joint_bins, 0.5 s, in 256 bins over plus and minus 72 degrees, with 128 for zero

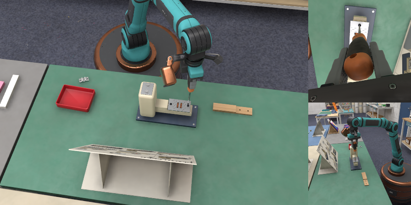R joints -29 17 62 0 100 101, 725 362 250, 0 0 -100, 95 30 0, 33. Camera 1518 351 1295, -54 -9 -83, -14 99 -2

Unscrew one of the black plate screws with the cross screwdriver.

128 128 130 128 126 80 55
